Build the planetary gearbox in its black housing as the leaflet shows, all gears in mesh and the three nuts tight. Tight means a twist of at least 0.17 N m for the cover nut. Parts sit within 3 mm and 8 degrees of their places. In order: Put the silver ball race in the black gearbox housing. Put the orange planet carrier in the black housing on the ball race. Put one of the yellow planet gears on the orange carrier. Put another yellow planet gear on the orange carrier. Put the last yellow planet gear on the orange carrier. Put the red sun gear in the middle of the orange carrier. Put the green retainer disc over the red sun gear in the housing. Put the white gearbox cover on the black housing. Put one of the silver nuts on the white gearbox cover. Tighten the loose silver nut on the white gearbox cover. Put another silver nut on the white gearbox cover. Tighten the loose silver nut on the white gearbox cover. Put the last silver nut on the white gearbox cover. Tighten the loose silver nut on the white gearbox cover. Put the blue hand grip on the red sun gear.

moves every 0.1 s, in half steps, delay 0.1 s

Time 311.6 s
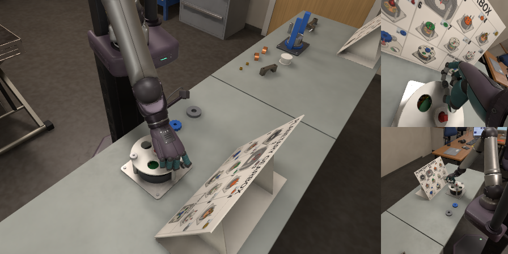C546 R501665371500600500556500417004t506533607i527559608m506545569r490542561l478541556e454538427

Rt507505497i495497497
Rt508504497i495496497
Rt508505496i495495497
Rt507505496
Rt506505496i497494497
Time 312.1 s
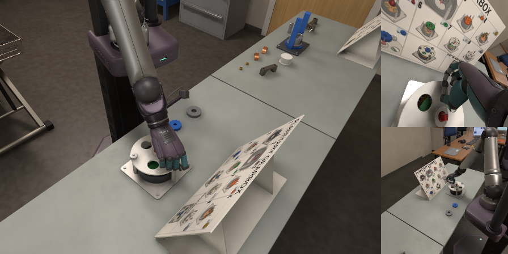C546 R501665371500600500556500417008t514531608i520563609m506545569r490542561l478541556e454538427

Rt503499499i498500499
Rt502498499i499502500
Rt501497499i500504500
Rt499498499i502503500
Rt494500500i506501500
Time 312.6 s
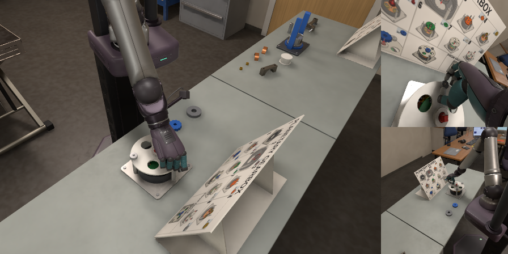C546 R501665371500600500556500417013t517528607i518566609m506545569r490542561l478541556e454538427

Rt489502500i510498500
Rt488503500i511496500
Rt492504500i506495500
Rt499506499i501494499
Rt504508499i496493498
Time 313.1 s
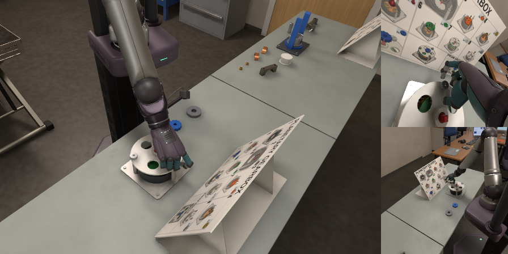C546 R501665371500600500556500417008t504531607i530562609m506545569r490542561l478541556e455538427

Rt506508498i495492497
Rt506506499i496495499
Rt506505498i497496498
Rt507505498i496497498
Rt508505497i496497497
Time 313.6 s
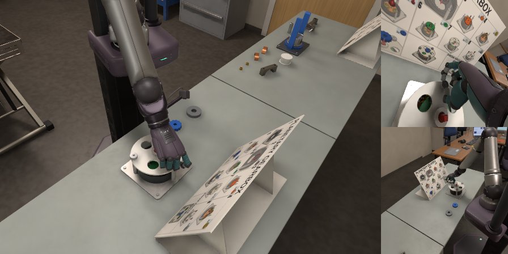C546 R501665371500600500556500417004t506533607i527559609m506545569r490542561l478541556e454538427

Rt508504497i495497497
Rt508504497i495496497
Rt508505496i496495497
Ri497494497
Rt505505496
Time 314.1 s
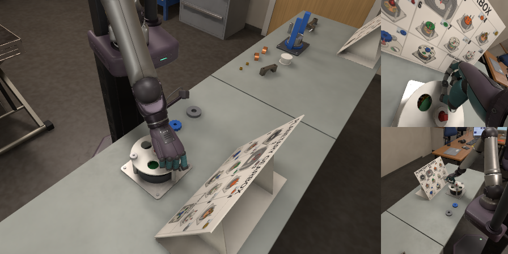C546 R501665371500600500556500417008t515531608i520563609m506545569r490542561l478541556e454538427

Rt502499499i498501499
Rt501497499i499504499
Ri500504500
Rt496499499i504502500
Rt491501500i509499500
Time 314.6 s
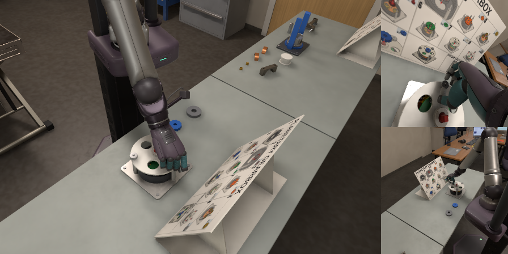C546 R501665371500600500556500417013t517528607i518566608m506545569r490542561l478541556e454538427

Rt488503500i511496500
Rt491504500i508495500
Rt497505500i503495500
Rt502507499i498494499
Rt505508498i495492498
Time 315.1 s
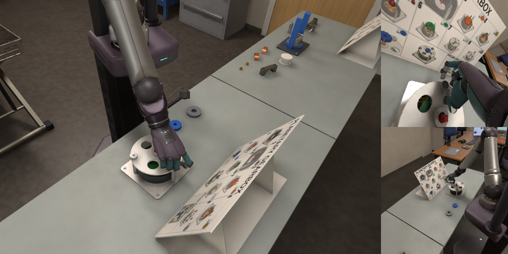C546 R501665371500600500556500417006t504531607i530561608m506545569r490542561l478541556e455538427

Rt506506498i496494498
Ri497496498
Rt507505498i497497498
Rt507505498i496497498
Rt508504497i495497497
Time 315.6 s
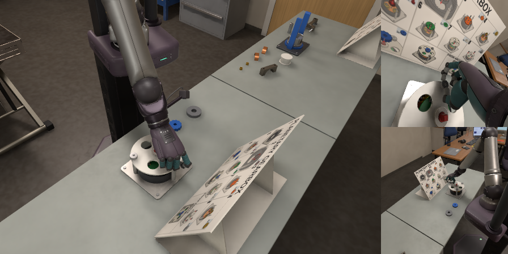C546 R501665371500600500556500417004t507533607i527559609m506545569r490542561l478541556e454538427

Rt508504497i495496497
Rt508504497i495495497
Rt507505496i496494497
Ri497494497
Rt502499499i498500500
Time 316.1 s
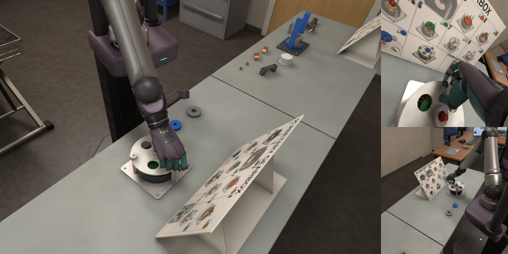C546 R501665371500600500556500417008t516531608i519563609m506545569r490542561l478541556e454538427

Rt501498499i499503500
Rt500497499i500505500
Rt498498499i503503499
Rt493500500i507500500
Rt489502500i511497500
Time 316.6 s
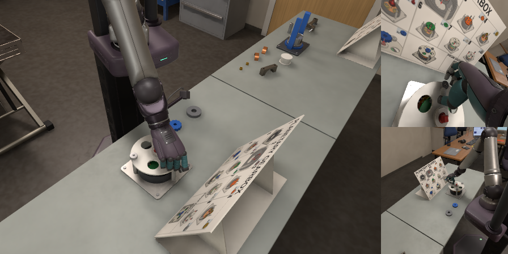C546 R501665371500600500556500417014t516527607i519567608m506545569r490542561l478541556e455538427

Rt489504500i510496500
Rt494505499i505495499
Rt500506499i499494499
Rt505508499i496492498
Rt506508498i496493498
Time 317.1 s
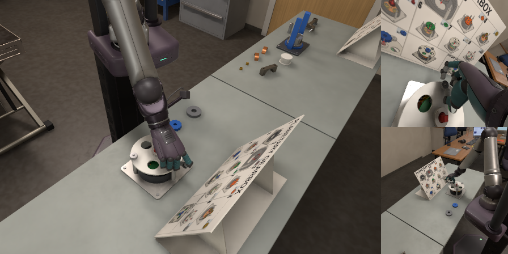C546 R501665371500600500556500417005t505532606i529560608m506545569r490542561l478541556e455538427

Rt506506499i497496499
Rt506505498i496496498
Rt507505498i496497498
Rt507505497i495497497
Rt508504497i495496497
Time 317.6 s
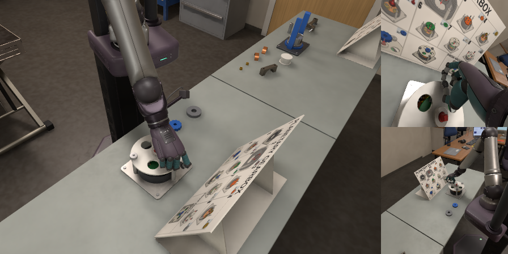C546 R501665371500600500556500417005t508533608i526560609m506545569r490542561l478541556e454538427

Rt508504497i495496497
Rt508505497i496495497
Ri497494497
hold
Rt502499499i499502500
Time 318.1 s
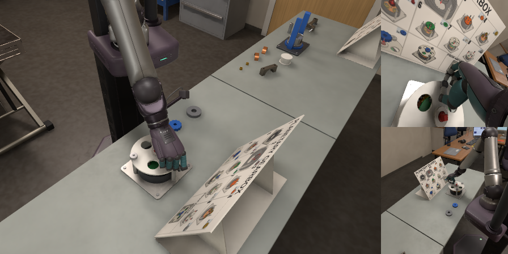C546 R501665371500600500556500417009t516530608i518563609m506545569r490542561l478541556e454538427

Rt501497499i500505500
Rt500498499i501504500
Rt495499499i505502500
Rt490501500i509498500
Rt488503500i511496500
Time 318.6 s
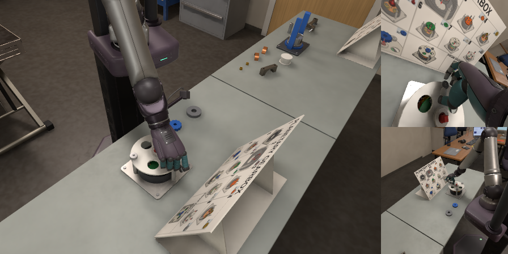C546 R501665371500600500556500417014t514527607i521567609m506545569r490542561l478541556e455538427

Rt492504500i507495500
Rt498505499i502494499
Rt503507499i497493498
Rt505509498i495492497
Rt506506499i496495498
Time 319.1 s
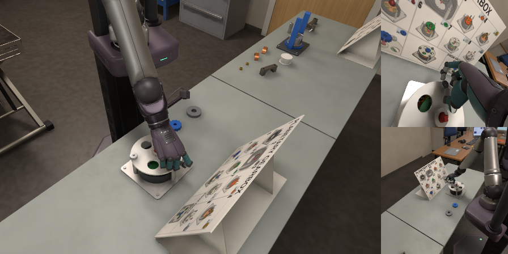C546 R501665371500600500556500417004t505533607i528558607m506545569r490542561l478541556e455538427

R500500500
Rt507505498i496497498
Rt507505498i496497498
Rt508504497i495497498
Rt508504497i495496498
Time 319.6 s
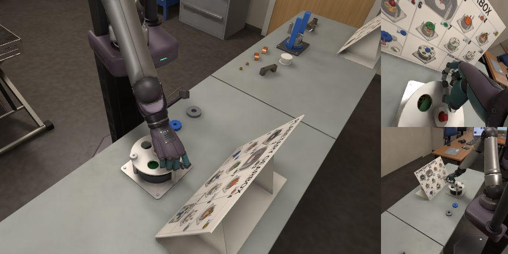C546 R501665371500600500556500417006t509532608i525561609m506545569r490542561l478541556e454538427

Rt508505496i495495497
Rt507505496i496494497
hold
R502500500t502499499i499500499
Rt501498499i500504499
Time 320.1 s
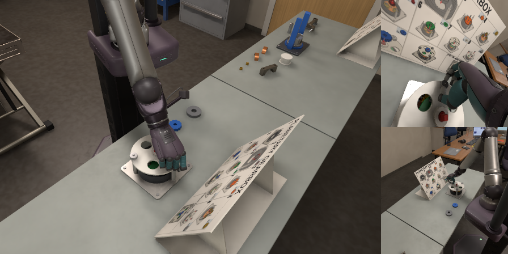C546 R501665371500600500556500417009t517530607i518563609m506545569r490542561l478541556e454538427

Rt500497499
Rt497499499i504503500
Rt492500500i508500501
Rt488502500i511497500
Rt489503500i509495500
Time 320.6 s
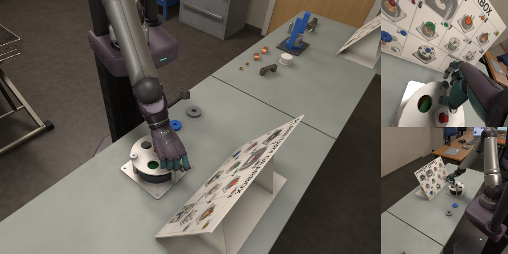C546 R501666371500600500556500417013t512528607i524567609m506545569r490542561l478541556e455538427

Rt495505500i504494500
Rt501507499i498493499
Rt505508499i495492498
Rt506507499
Ri497496498
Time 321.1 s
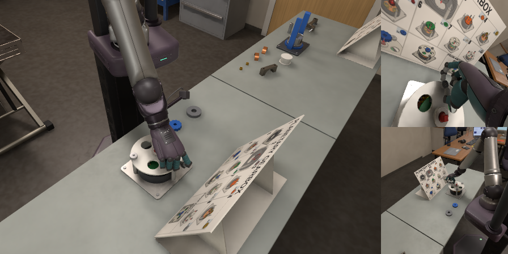C546 R501665371500600500556500417003t505533607i528558608m506545569r490542561l478541556e454538427

Rt506505498i496497498
Rt507505497
Rt508505497i495497497
Rt508504497i495496497
Rt508504497i495496497
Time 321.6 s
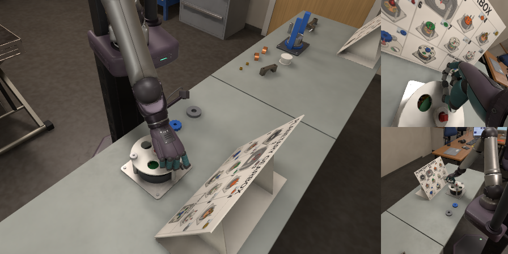C546 R501665371500600500556500417006t510532608i524561609m506545569r490542561l478541556e454538427

Rt507505496i496495497
Rt506505496
Rt503499499i498500500
Rt502498499i499502500
Rt501497499i500504500
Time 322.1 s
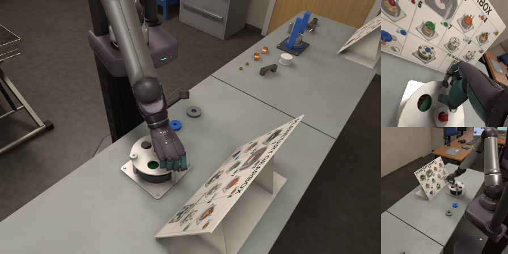C546 R501666371500600500556500417010t517530607i518563609m506545569r490542561l478541556e454538427

Rt499498499i502504499
Rt494500500i506501500
Rt489502500i510498500
Rt488503500i510495500
Rt492504499i506495499
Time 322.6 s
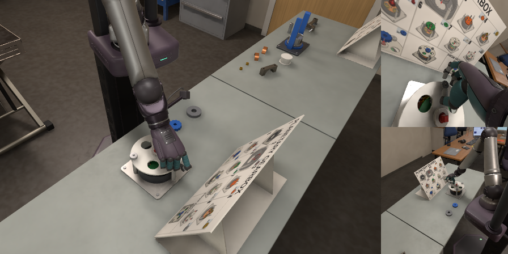C546 R501665371500600500556500417012t509528607i526565609m506545569r490542561l478541556e455538427

Rt499506499i500494499
Rt504508499i496493498
Rt506508499i495493498
Rt506506499
Rt506505498
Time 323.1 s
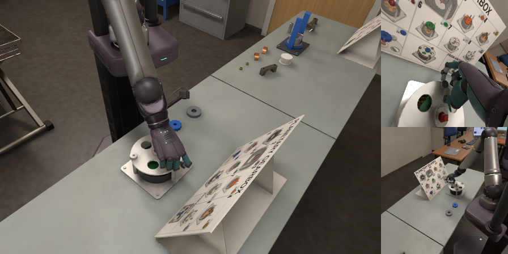C546 R501665371500600500556500417004t505533607i527559608m506545569r490542561l478541556e454538427

Rt507505498i497496498
Rt508505498i496497498
Rt508504497i495497497
Rt508504496i494496497
Rt508505496i495495497
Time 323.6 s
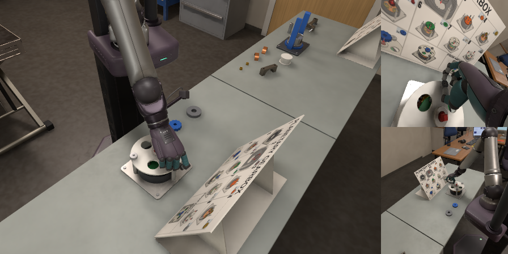C546 R501665371500600500556500417007t511532608i523562609m506545569r490542561l478541556e454538427

hold
Rt505505497
Rt502499499i499501500
Rt501497499i499504500
Ri500504500
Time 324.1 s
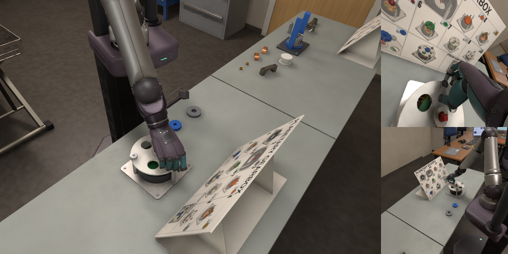C546 R501666371500600500556500417010t516530607i518564609m506545569r490542561l478541556e454538427

Rt497499499i504502499
Rt492501500i509499500
Rt488502500i511496500
Rt490504500i508495500
Rt496505499i502495499
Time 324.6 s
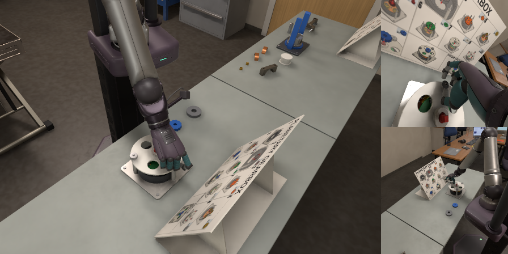C546 R501665371500600500556500417011t507529607i529564608m506545569r490542561l478541556e455538427

Rt502507499i497494499
Rt505508498i495492498
Rt506507499
Ri497496498
Rt507505498
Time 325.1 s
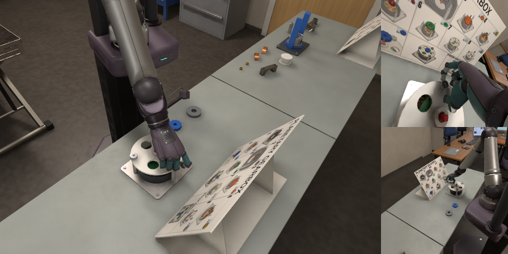C546 R501665371500600500556500417004t505533607i527558608m506545569r490542561l478541556e454538427

Rt508505498i496497498
Rt508504497i495497497
Rt509504497i495496497
Rt508505496i495495497
Rt507505496
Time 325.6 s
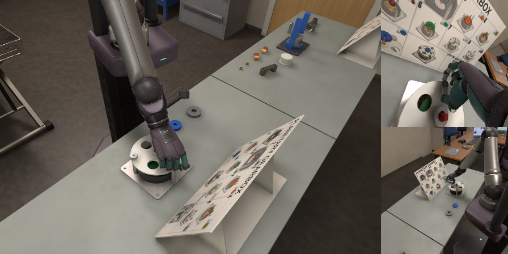C546 R501665371500600500556500417007t512532608i522562609m506545569r490542561l478541556e454538427

Rt506505496i498494497
Rt502499499i498500499
Rt501498499i499503500
Rt500497499i499505500
Rt498498499i503503500
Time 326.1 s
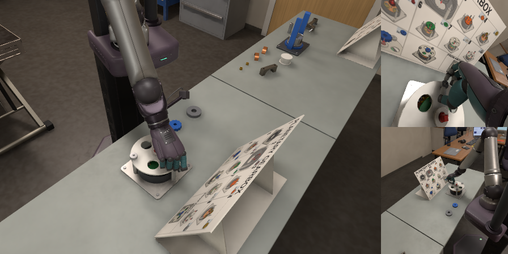C546 R501666371500600500556500417011t517529607i518565609m506545569r490542561l478541556e454538427

Rt493500500i507500500
Rt489502500i510497500
Rt489504500i510495500
Rt494505499i505495499
Rt500506499i499494498
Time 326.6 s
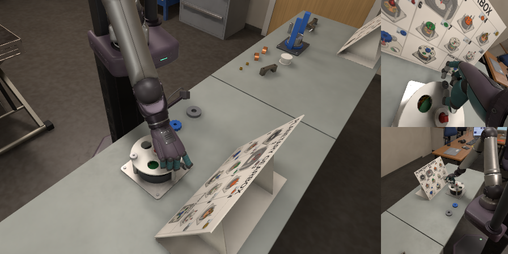C546 R501665371500600500556500417009t505530607i530563609m506545569r490542561l478541556e455538427

Rt505508499i496493498
Rt506508498i496493498
Rt506506499i497496499
Rt506505498
Rt507505498i496497498
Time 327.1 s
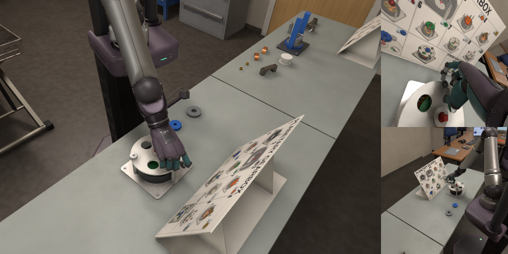C546 R501665371500600500556500417004t506533607i527558608m506545569r490542561l478541556e454538427

Rt507504498i495497498
Rt508504497i495497497
Rt508504497i495496497
Rt508505496i496495497
Rt507505497i497494498
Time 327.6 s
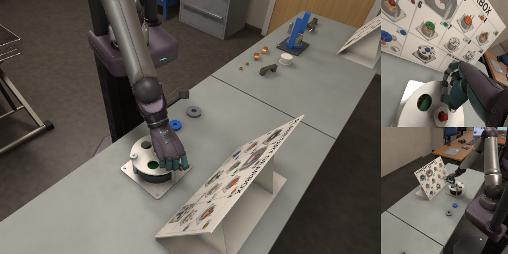C546 R501665371500600500556500417007t513532608i521563609m506545569r490542561l478541556e454538427

hold
Rt502498499i499502500
Rt501497499i499505500
Rt500498499i501504500
Rt495499500i505502500
